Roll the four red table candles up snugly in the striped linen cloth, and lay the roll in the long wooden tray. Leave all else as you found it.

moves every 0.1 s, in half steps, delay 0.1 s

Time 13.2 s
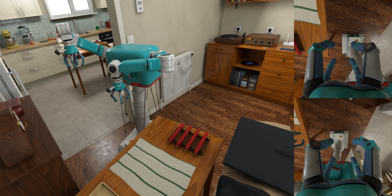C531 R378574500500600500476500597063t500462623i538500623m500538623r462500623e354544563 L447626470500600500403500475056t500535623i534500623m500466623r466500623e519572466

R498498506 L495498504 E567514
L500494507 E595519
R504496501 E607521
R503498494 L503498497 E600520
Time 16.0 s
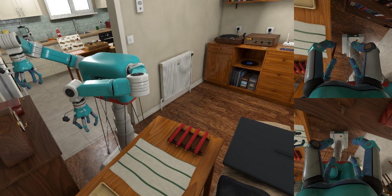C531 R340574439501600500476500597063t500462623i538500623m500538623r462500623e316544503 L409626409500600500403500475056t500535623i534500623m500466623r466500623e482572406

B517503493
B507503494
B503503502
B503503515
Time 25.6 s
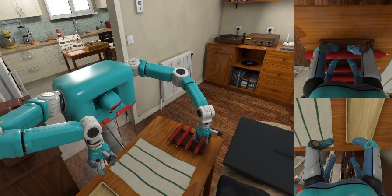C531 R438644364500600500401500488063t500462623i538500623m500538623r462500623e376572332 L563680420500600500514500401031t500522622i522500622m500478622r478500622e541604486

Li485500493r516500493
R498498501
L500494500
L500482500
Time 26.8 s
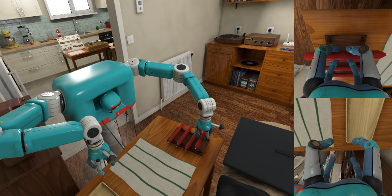C531 R438644364500600500401500488063t500462623i538500623m500538623r462500623e376572332 L563669420500600500514500401025t500519622i519500621m500481622r480500622e542598487

L419500461
L405500454
L406496455
L408494459
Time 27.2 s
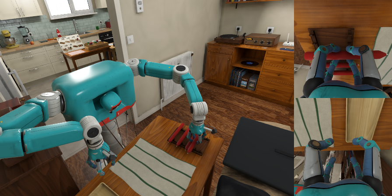C531 R438644364500600500401500488063t500462623i538500623m500538623r462500623e376572332 L549669413500600500514500401025t500519622i519500621m500481622r480500622e541598483

L408496459
L405498458500502500500
L405500458
L407498457
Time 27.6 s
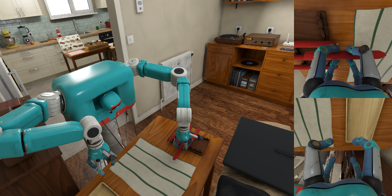C531 R438644364500600500401500488063t500462623i538500623m500538623r462500623e376572332 L529669404500600500513500401025t500519622i519500621m500481622r481500622e536599474

L407496457
L408496459
L407498462
L413502463
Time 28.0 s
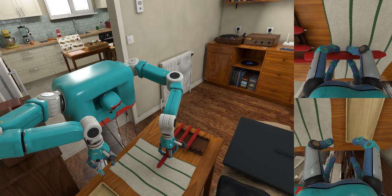C531 R438644364500600500401500488063t500462623i538500623m500538623r462500623e376572332 L508670394500600500513500401025t500519622i519500621m500481622r481500622e528600462

L421504465
L441514473498502501500
L461524482
L480536494
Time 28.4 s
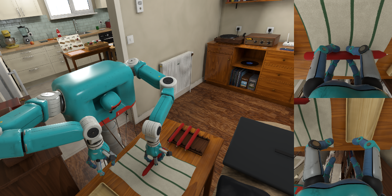C531 R438644364500600500401500488063t500462623i538500623m500538623r462500623e376572332 L493671387500600500512500401025t500519622i519500621m500481622r481500622e518602452

L493540500
L498532501
L498518501
L498506501
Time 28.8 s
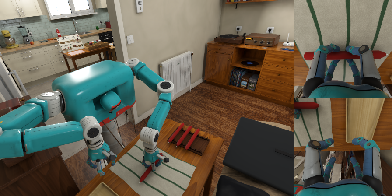C531 R438644364500600500401500488063t500462623i538500623m500538623r462500623e376572332 L489680385499600500512500401025t500519622i519500621m500481622r481500622e515607450

hold
hold
hold
L500498500
L499500498501498497500t500492497i489501496m500512495r512501495
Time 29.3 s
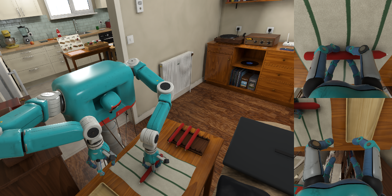C531 R438644364500600500401500488063t500462623i538500623m500538623r462500623e376572332 L489682385499600500512500401025t500519622i519500621m500481622r481500622e514608451

Lt500497499i496500499m500504499r504500499
Lt500501500i501500500m500499500r499500500
L497496502t500502500i502500500m500498500r498500500
L497494502t500503500i503500500m500497500r497500500
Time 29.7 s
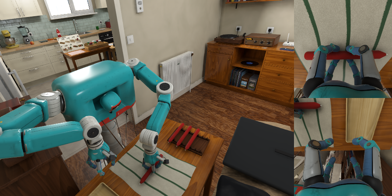C531 R438644364500600500401500488063t500462623i538500623m500538623r462500623e376572332 L489682385500600500513500401027t500520622i520500622m500480622r480500622e514608450

L497480502t500504500i504500500m500496500r497500500
L498464501m500497500
L505450504t500509500i510500500m500491500r491500500
L515444512t500509501i509500501m500491501r491500501
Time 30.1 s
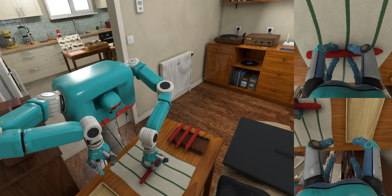C531 R438644364500600500401500488063t500462623i538500623m500538623r462500623e376572332 L489679385501600500513500401035t500525622i524500622m500476622r476500622e514606450

L534454528i508500501m500492501r492500501
L557470542
L572482551501498502500t500502500
L581490553r498500500
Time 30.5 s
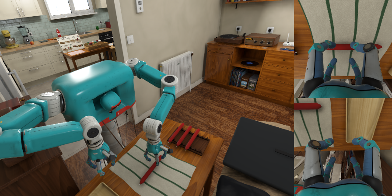C531 R438644364500600500401500488063t500462623i538500623m500538623r462500623e376572332 L496670391501600500513500401053t500533623i533500623m500467623r467500623e523600456

L583490554502498499500m500499500r499500500
L582490555502496499500
L581492558
L581494558500498500500
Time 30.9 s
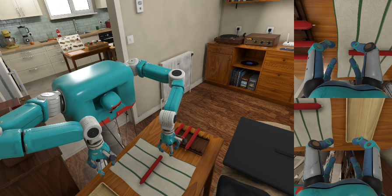C531 R438644364500600500401500488063t500462623i538500623m500538623r462500623e376572332 L514668402500600500515500401055t500534623i534500623m500466623r466500623e534598470

L581494558e532484562
L582494555500498500500
L583490554
L585490555500498500500
